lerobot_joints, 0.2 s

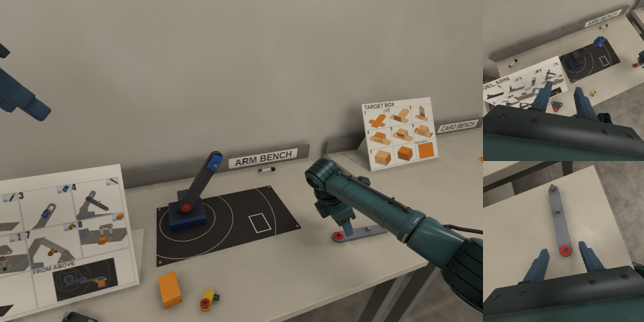R joints 64 26 -64 67 36 -102 -71, 590 -287 67, 11 -47 -88, -98 -22 -1, 58. L joints 148 67 -103 114 -76 92 -150, 410 289 461, 57 -5 -82, -28 -95 -13, 43. Torso joints 412. Base. Head 0 30. Camera 120 0 545, 87 0 -50, 0 -100 0
{"right_j1.pos": 63.6, "right_j2.pos": 25.9, "right_j3.pos": -64.3, "right_j4.pos": 66.7, "right_j5.pos": 36.1, "right_j6.pos": -102.1, "right_j7.pos": -71.1, "right_grip.pos": 53, "left_j1.pos": 148.5, "left_j2.pos": 66.5, "left_j3.pos": -102.8, "left_j4.pos": 114.3, "left_j5.pos": -76.0, "left_j6.pos": 92.2, "left_j7.pos": -150.3, "left_grip.pos": 39, "t1.pos": 412.2, "forward.pos": 0.0, "left.pos": 0.0, "turn_left.pos": 0.0, "pan.pos": 0.1, "tilt.pos": 30.0}

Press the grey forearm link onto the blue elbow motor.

{"right_j1.pos": 61.9, "right_j2.pos": 25.4, "right_j3.pos": -64.8, "right_j4.pos": 64.0, "right_j5.pos": 35.2, "right_j6.pos": -98.7, "right_j7.pos": -71.4, "right_grip.pos": 53, "left_j1.pos": 148.5, "left_j2.pos": 66.5, "left_j3.pos": -102.8, "left_j4.pos": 114.3, "left_j5.pos": -76.1, "left_j6.pos": 92.2, "left_j7.pos": -150.3, "left_grip.pos": 39, "t1.pos": 412.2, "forward.pos": -0.1, "left.pos": 0.0, "turn_left.pos": 0.0, "pan.pos": 0.1, "tilt.pos": 30.0}
